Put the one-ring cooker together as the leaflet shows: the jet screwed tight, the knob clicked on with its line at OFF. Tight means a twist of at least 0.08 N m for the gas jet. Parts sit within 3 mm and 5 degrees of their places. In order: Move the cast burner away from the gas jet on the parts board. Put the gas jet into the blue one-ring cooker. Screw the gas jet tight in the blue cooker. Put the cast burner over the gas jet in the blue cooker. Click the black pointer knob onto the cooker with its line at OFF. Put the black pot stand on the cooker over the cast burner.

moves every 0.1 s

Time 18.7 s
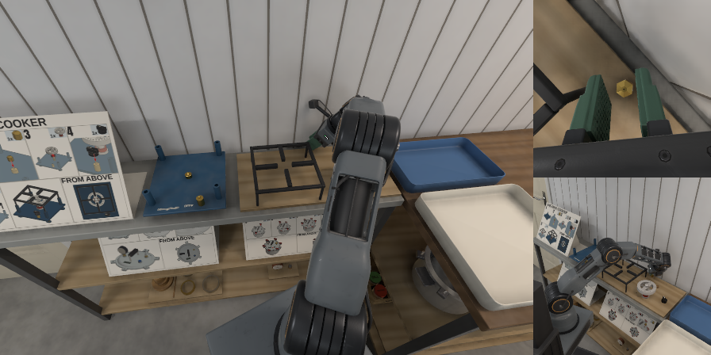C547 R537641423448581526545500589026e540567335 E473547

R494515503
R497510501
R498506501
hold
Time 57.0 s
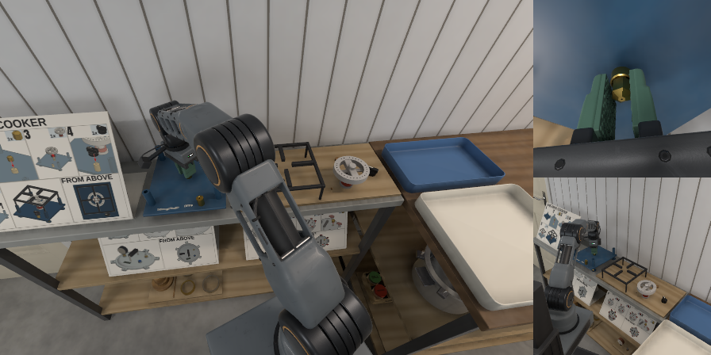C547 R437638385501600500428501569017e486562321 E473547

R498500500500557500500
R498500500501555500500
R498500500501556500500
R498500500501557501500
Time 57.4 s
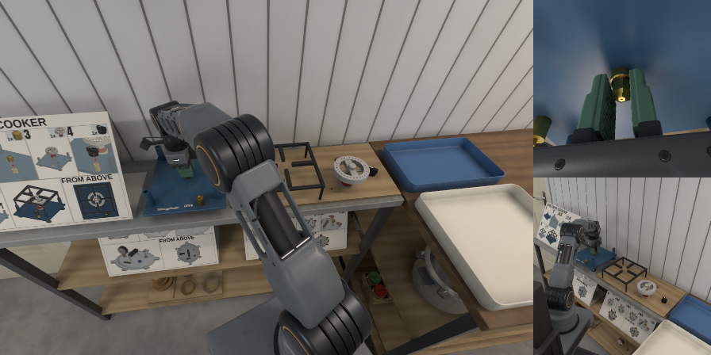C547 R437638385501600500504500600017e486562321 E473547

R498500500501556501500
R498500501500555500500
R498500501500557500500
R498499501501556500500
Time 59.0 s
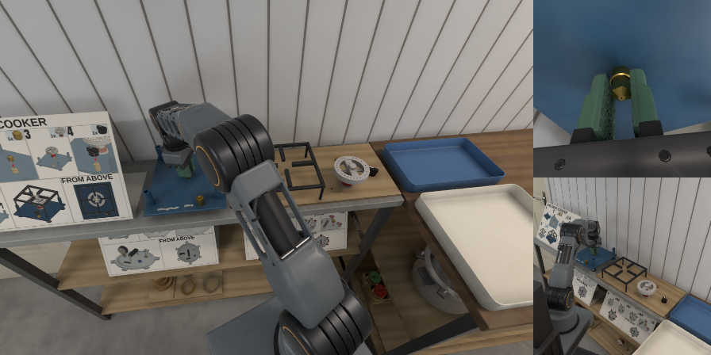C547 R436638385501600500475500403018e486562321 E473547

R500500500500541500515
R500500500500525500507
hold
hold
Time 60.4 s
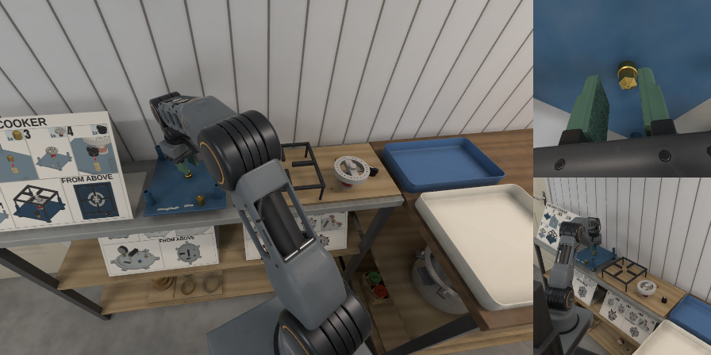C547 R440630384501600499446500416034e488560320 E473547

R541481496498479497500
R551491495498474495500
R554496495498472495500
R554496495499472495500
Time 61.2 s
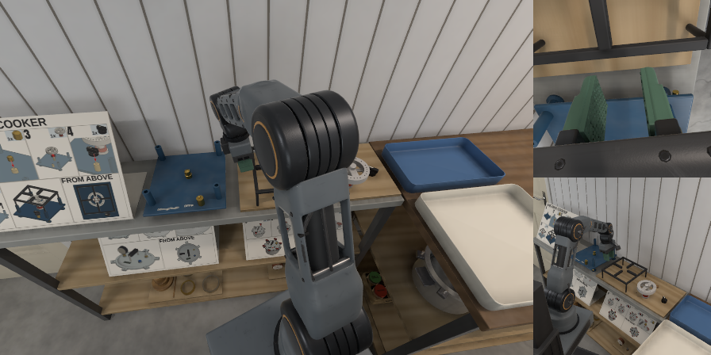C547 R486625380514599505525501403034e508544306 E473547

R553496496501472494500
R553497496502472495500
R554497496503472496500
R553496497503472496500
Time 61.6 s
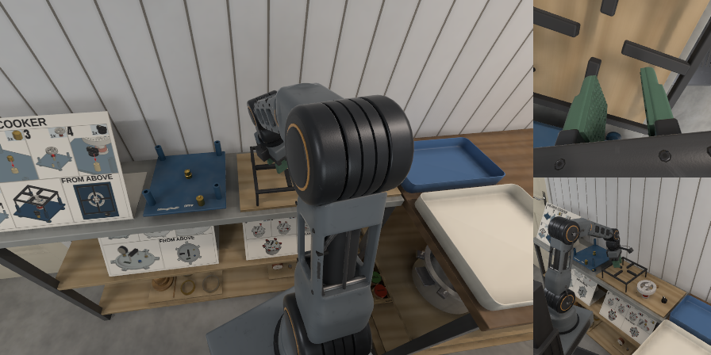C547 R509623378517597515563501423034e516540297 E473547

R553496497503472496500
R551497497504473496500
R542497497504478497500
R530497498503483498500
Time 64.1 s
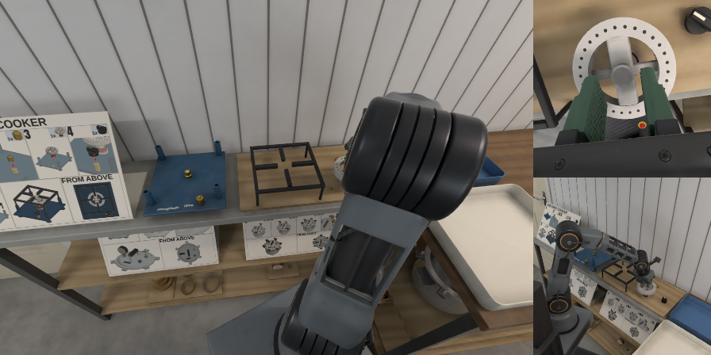C547 R562624382496592538599500512034e531540295 E473547

R500517507
R500512501
R499508500500500500500
hold
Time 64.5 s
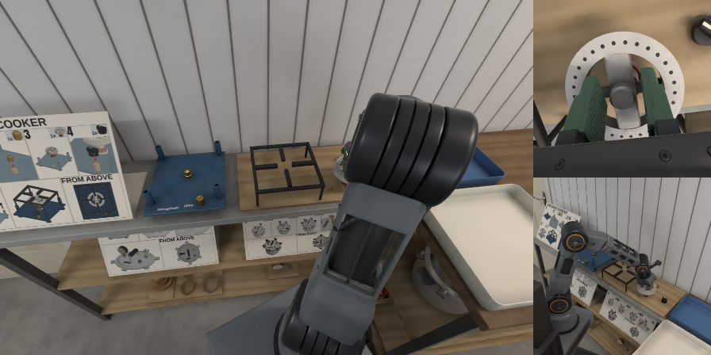C547 R562630384496592538599500512034e532541299 E473547

R500501500
hold
hold
R500500500500500500466
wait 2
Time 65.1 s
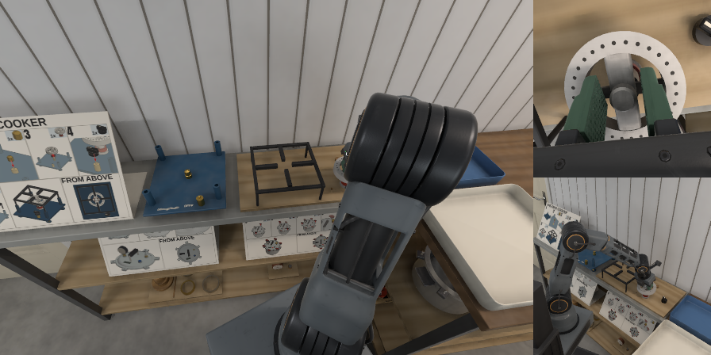C547 R562630384496592538599500512029e532541299 E473547

hold
hold
hold
R500498500
R500494500
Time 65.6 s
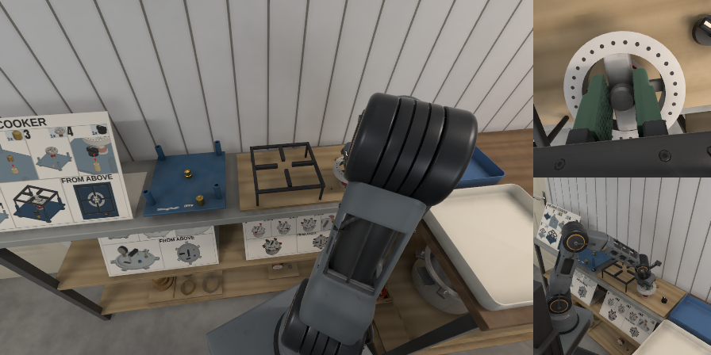C547 R562630383495592538599500512022e532541299 E473547

R500487500
R500481500
R500476500
R500475500
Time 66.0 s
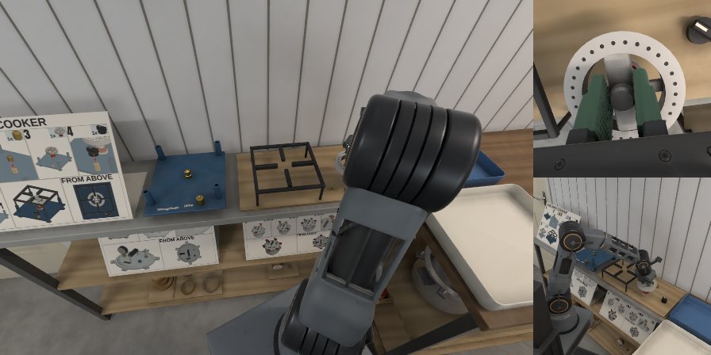C547 R562623383496592538599500512022e531540295 E473547

R500479500
R500486500
R500491501
hold
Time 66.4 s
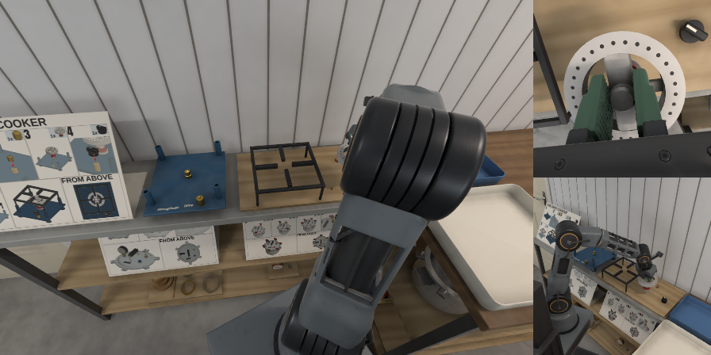C547 R562616384496592538599500512022e530539293 E473547

R500499500
hold
hold
R500491500
R498482499
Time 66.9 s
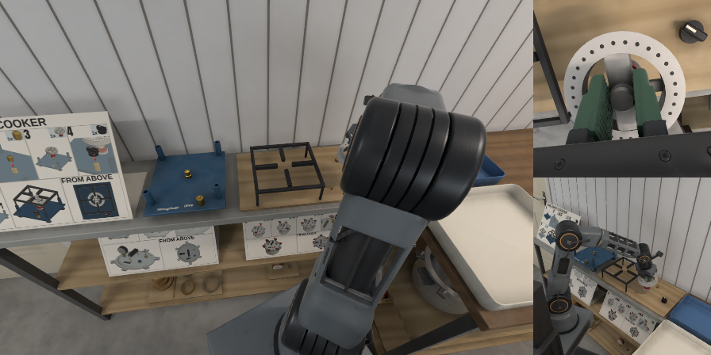C547 R562615384496592538599500512022e530539293 E473547

R488473497
R476471496
R462480494
R451494492
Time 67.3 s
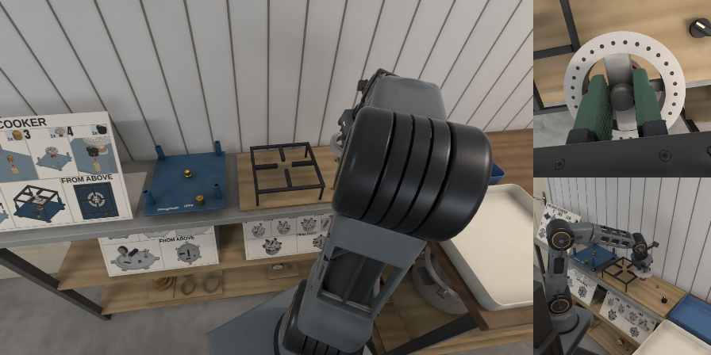C547 R551605382496592538599500512022e525538286 E473547

R447501491
R445503490
R445503491500499501500
R446503492
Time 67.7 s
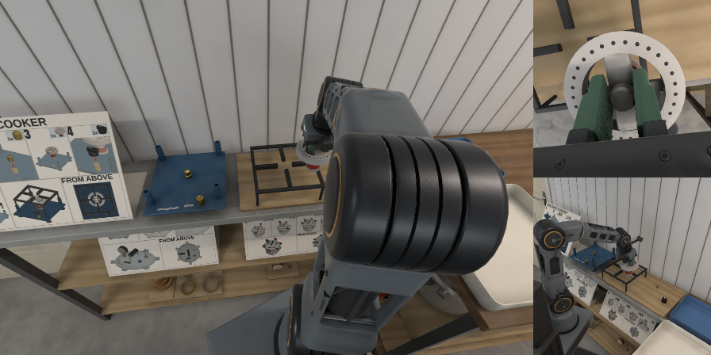C547 R528606378496592538599500512022e522537278 E473547

R445503494
R444503496
R446503498
R445503500
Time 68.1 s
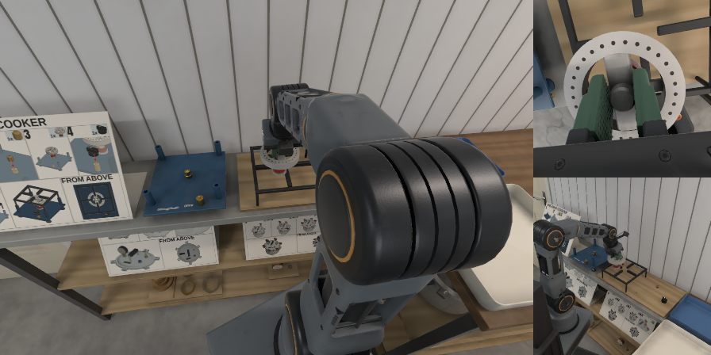C547 R504608376496592538599500512022e521537278 E473547

R445503502
R445503504500499500500
R445503505
R446504507
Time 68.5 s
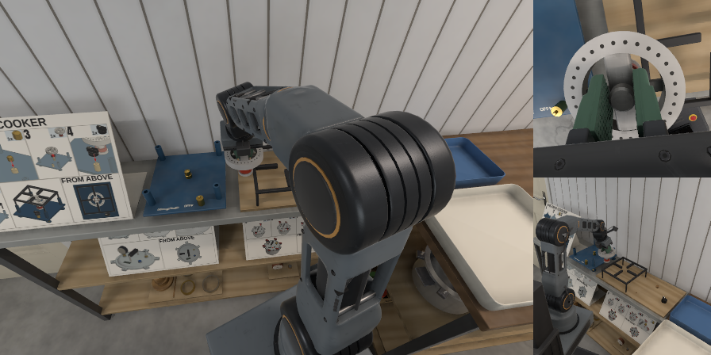C547 R480609377496592538599499513022e517538286 E473547

R446504509
R445503511500499501500
R445503511
R447503510
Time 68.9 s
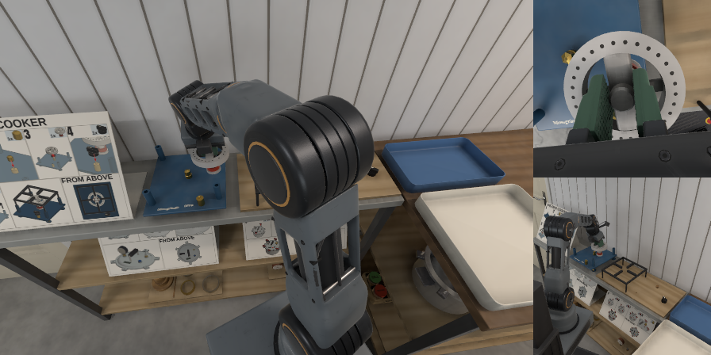C547 R456611382495592538599500513022e506541297 E473547

R449504510
R453505509
R470507506
R488507503
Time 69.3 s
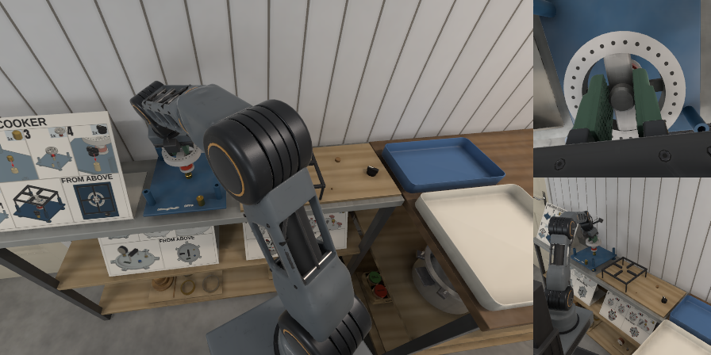C547 R437614385495592538599500513022e495548305 E473547

R499504501
hold
hold
hold
R500501501
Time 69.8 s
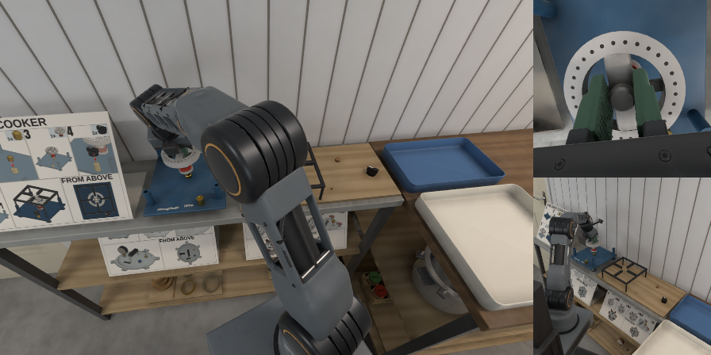C547 R437615385495592538599500514022e494548305 E473547

R500504501
R500508501
R501511501
R501512501
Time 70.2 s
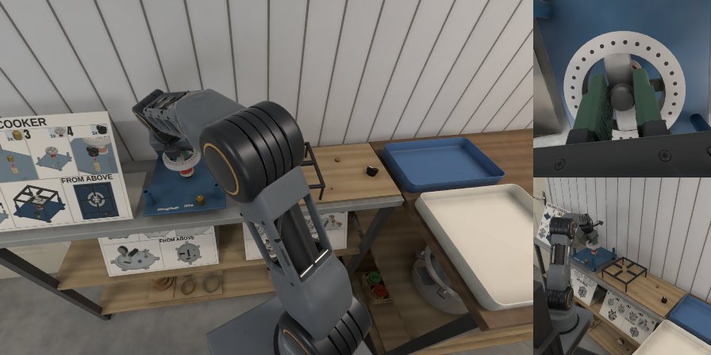C547 R437619386495592538599500514022e494549306 E473547

R500510501
R500509500
R500508499
R500505499
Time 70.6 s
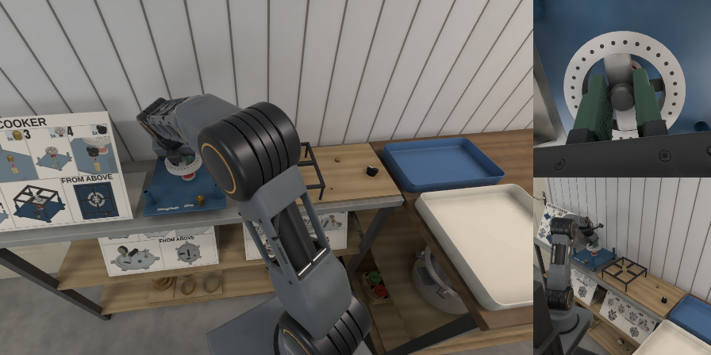C547 R436624386495592538599500514022e493550307 E473547

R501502500
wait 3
R500502500500500500514
R500502500500500500512
hold
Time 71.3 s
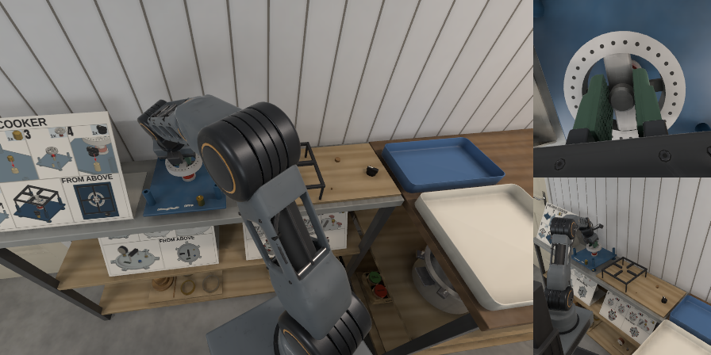C547 R436624386494592538599500514022e493550308 E473547

hold
hold
hold
R500499500
hold
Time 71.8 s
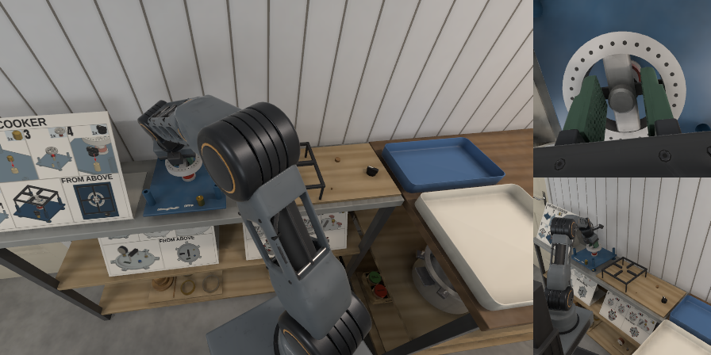C547 R436625386494592538599500514034e493550308 E473547

hold
hold
R500492500500500500513
R502484500
R514477500500502500500
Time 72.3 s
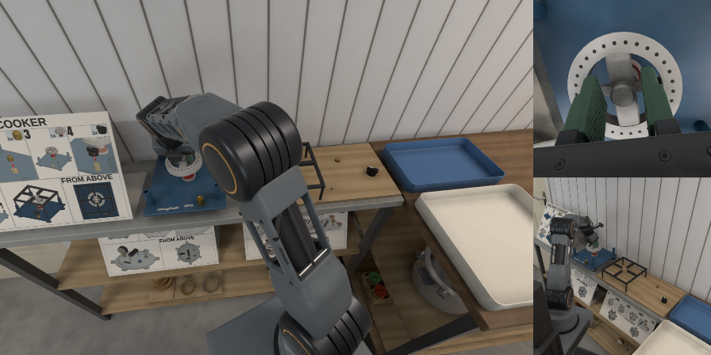C547 R437621386494592538599500514036e494549307 E473547

R528476501500504500500
R541485500501506500500
R550498500501507500500
R555504501500508499500
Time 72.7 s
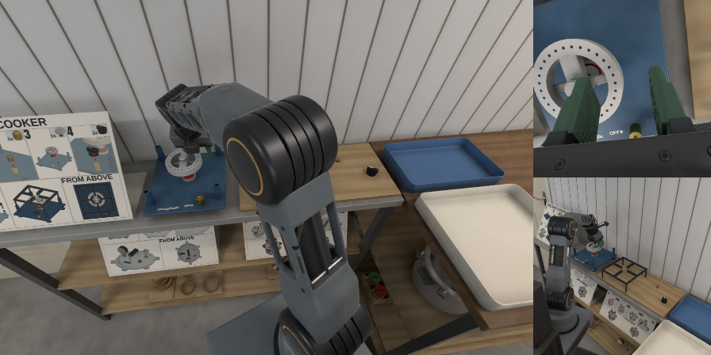C547 R454615386497592540600501506047e503544301 E473547

R555505501500508499500
R555505500501508500500
R555505500501507500500
R554505501501507499500
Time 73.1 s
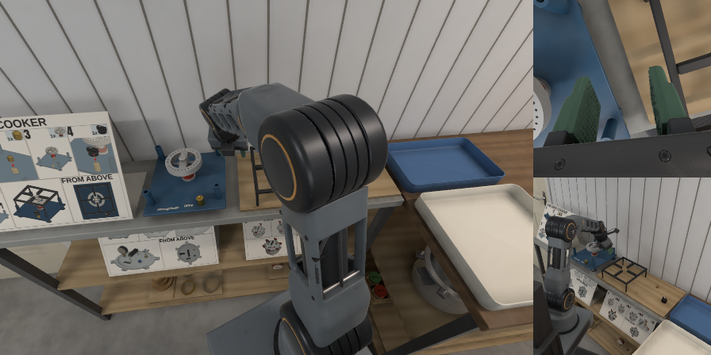C547 R477617386502591540600501494047e511540296 E473547

R555505501501508499500
R556505500500508499500
R555505500500508499500
R555505501501508499500
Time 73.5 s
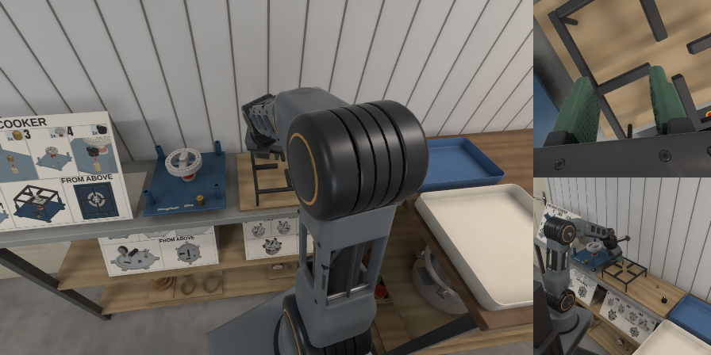C547 R502619386507591541598500483047e517539292 E473547

R555505501501508500500
R555505501501508500500
R555505501501508499500
R554505501501507499500
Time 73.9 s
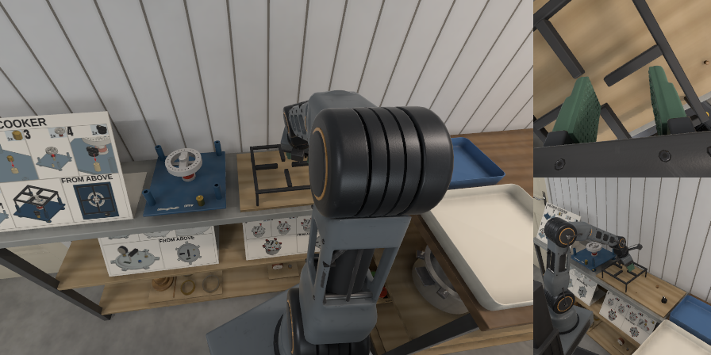C547 R526622387512590541596500471047e521538291 E473547

R555506500500507499500
R555506500500508499500
R555505501501508499500
R556505502501508499500
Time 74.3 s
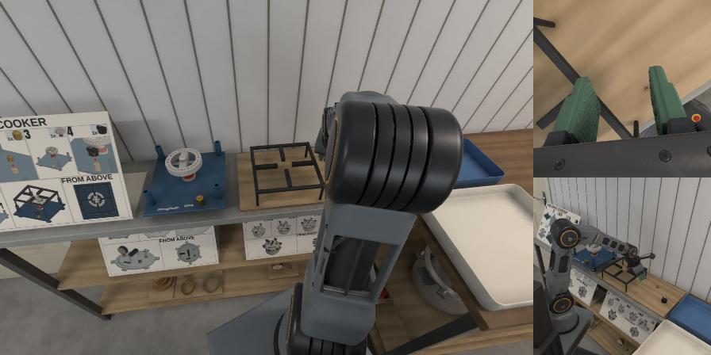C547 R550624387517590540592500461047e526539294 E473547

R556505501501508499500
R555505501500508499500
R551506501500507499500
R540514501501506499500
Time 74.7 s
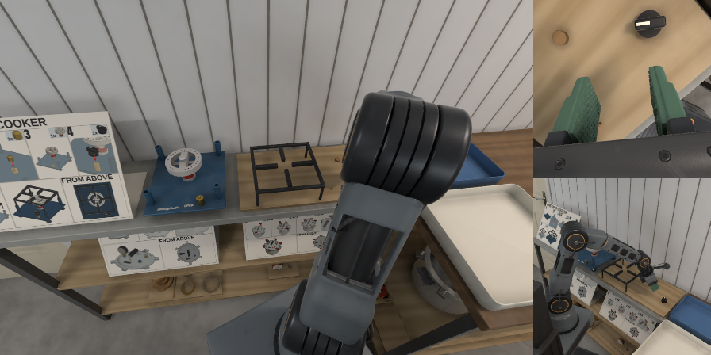C547 R573627387522590538587500451047e532541300 E473547

R527520501501504499500
R512518501
R503512501
R500506500
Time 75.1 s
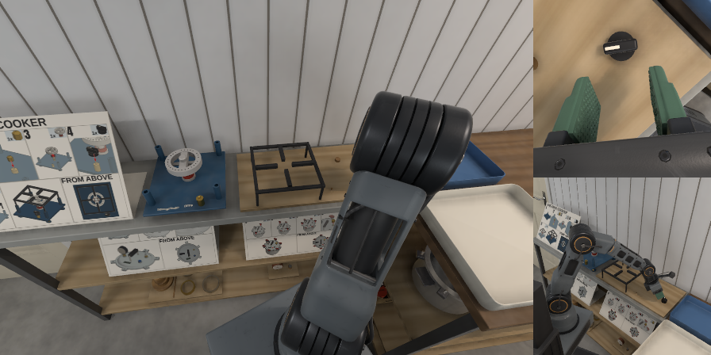C547 R581634387524589538585500448047e536544304 E473547

hold
hold
hold
R503503505500501500500
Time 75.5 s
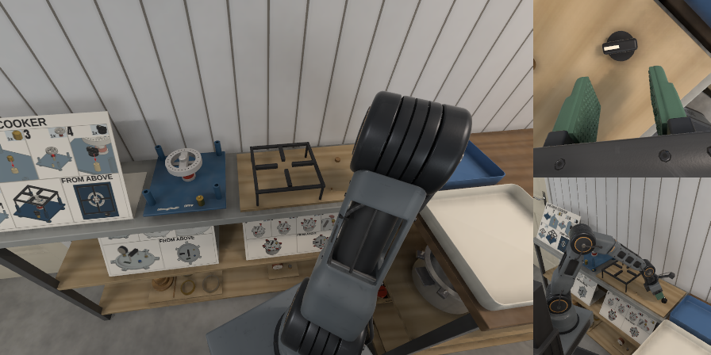C547 R581634387524589538585499448047e536544305 E473547

R507506511
R512511518500502501500
R514515521
R510517516500501500500
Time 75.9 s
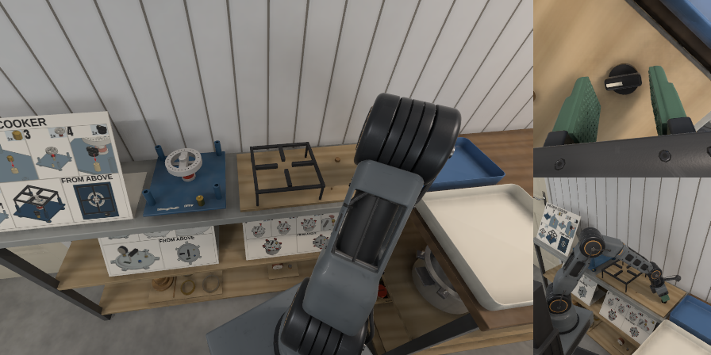C547 R586640395524590537584500446047e540548312 E473547

R505516507
R501512502
R500508500
R500504500
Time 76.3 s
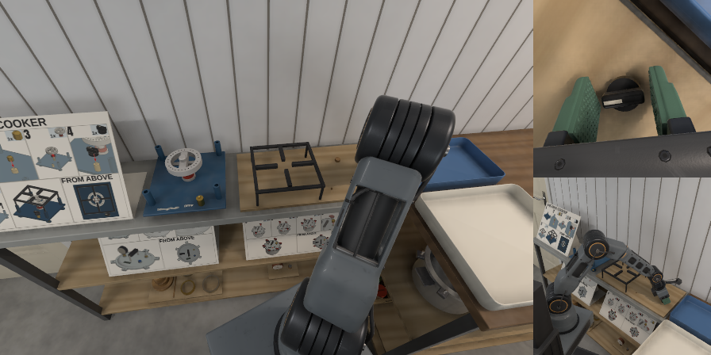C547 R586645396524590537584500445047e542551316 E473547

hold
hold
hold
R500500500500501500460
R500500500500501500460
